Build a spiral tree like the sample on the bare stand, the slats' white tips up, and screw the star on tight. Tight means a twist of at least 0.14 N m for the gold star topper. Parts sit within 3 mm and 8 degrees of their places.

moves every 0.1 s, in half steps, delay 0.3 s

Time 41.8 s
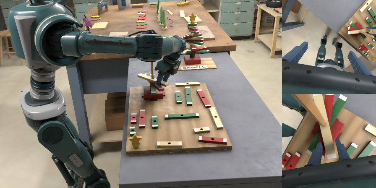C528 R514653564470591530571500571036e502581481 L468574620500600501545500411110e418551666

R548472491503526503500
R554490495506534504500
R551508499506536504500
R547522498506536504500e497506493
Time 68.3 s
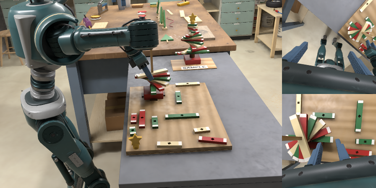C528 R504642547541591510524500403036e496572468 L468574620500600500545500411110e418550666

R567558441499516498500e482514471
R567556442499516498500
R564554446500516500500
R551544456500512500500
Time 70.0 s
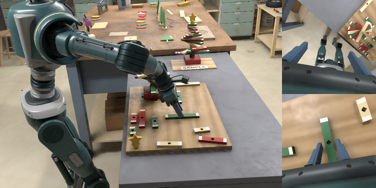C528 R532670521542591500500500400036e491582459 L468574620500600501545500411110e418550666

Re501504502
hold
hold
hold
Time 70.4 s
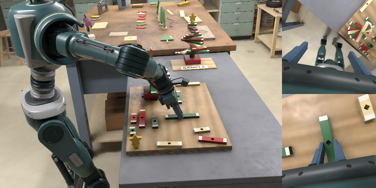C528 R532672521542591500501500400024e490584458 L468574620500600501545500411110e418550666

R500500500500500500490
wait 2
R498476501
R498450505500498500500
R487430522500490500500
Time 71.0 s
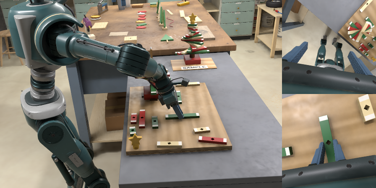C528 R532672521542591500501500400023e490583458 L468574620500600501545500411110e418550666

R477422539500480500500
R469420551500472500500
R466420559500468500500e504470505
R464420564500466500500
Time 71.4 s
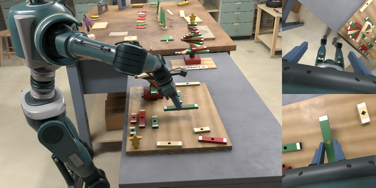C528 R529658526542591504509500400023e488580456 L468574620500600501545500411110e418550666

R462422565500466500500
R461424563500466500500
R463420563501466502500
R464422564501466502500e515460531
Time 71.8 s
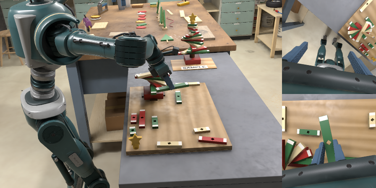C528 R521641539540591514533500406023e490574458 L468574620500600501545500411110e418550666

R462422565500466500500
R461420563500466500500
R463424558501468502500
R471442546501474502500
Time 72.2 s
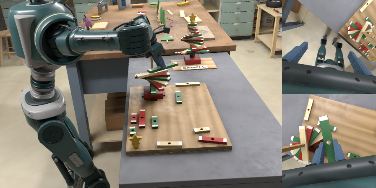C528 R514626551536591522553500415023e492568463 L468574620500600501545501411110e418550666

R479458534500482500500
R489478520500490500500
hold
hold
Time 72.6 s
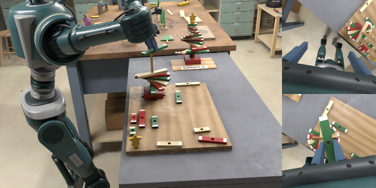C528 R506610563530591529571500429023e496560471 L468574620500600501545500411110e418550666

hold
hold
R496502521
R491504541e514482544
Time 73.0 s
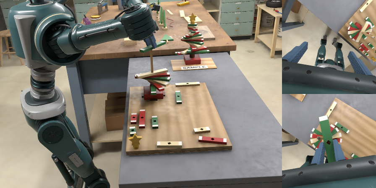C528 R506609564529591530572500431023e496559472 L468574620500600501545500411110e418550666

R489508543
R493512535
R495518519
R498524505
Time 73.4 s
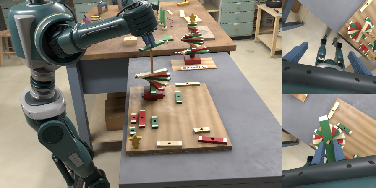C528 R504610569529591530572500431023e497558477 L469574620500600501545500411110e418550666

R500528500
R500534500
R502556499
R500578500
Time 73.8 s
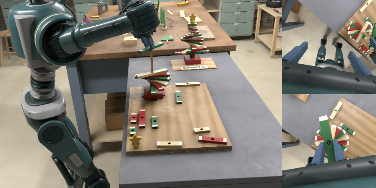C528 R503615573529591530572500431023e499559482 L468574620500600501545500411110e418550666

R502590499e511538511
R502590499e510538513
R500574500502500499500e508534510
R500548500
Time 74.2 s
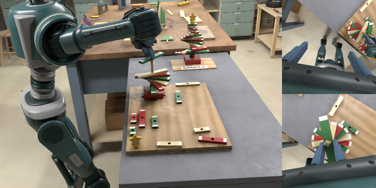C528 R504630573529591530572500431023e502565484 L468574620500600501545500411110e418550666

R500526500
R502512499500500500515
R502504499500500500513
hold
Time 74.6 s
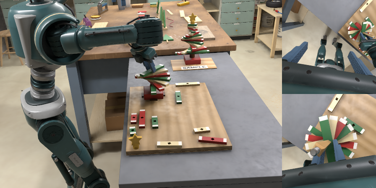C528 R503642573529591531572500431023e503570485 L468574620500600501545500411110e418550666

hold
R500498500
hold
hold
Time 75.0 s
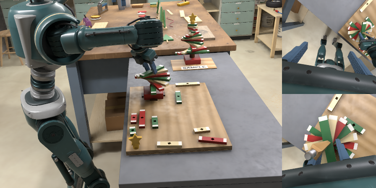C528 R504642573529591531572500431036e503571485 L468574620500600501545500411110e418550666

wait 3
R493478492
R487458479498496501500
R482458451496488502500
R482474423497480503500
R482502408496472506500
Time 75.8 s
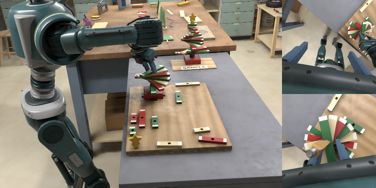C528 R503640572529591531572500431036e503570484 L469574620500600500545500411110e418550666

R481526406493468505500
R483544410493466505500
R483552410493466505500
R485556411493468505500
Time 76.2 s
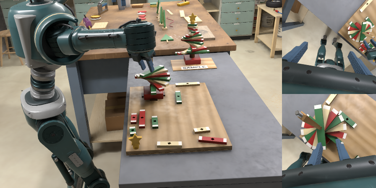C528 R499636555522592532583500444036e492572461 L468574620500600500545500411110e418550666

R486558413493468503500
R487560415494468502500
R485562415494468502500
R485562415494468500500
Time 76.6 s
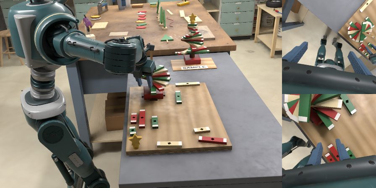C528 R496645538512594532593500463036e480577447 L468574620500600500545500411110e418550666

R487556419494470500500
R490546433494476500500
R494532453496482500500
R497518476
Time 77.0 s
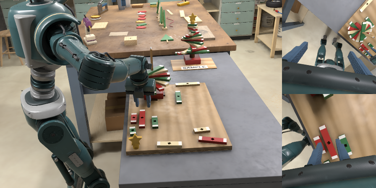C528 R493659519504596529599500486036e465582437 L468574620500600500545500411110e418550666

R499506492498498501500
hold
hold
hold
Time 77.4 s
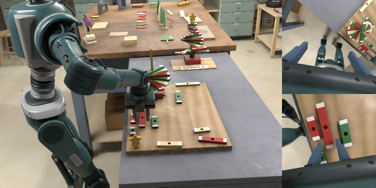C528 R491666508500596526600500499036e458582433 L468574620500600500545500411110e418550666

hold
R501508497500498500500
R501518497
R501526497
R500526500
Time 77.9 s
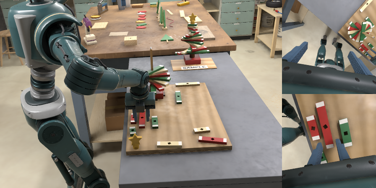C528 R492666508500597526600500499036e459582434 L468574620500600501545500411110e418550666

R500518500
R500510500500500500480
R500506500
hold
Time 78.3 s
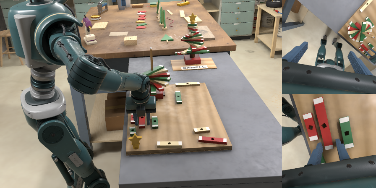C528 R492671508500597526600500500036e461582435 L468574620500600501545500411110e418550666

hold
R500476500
R499446503
R500422515500504500490
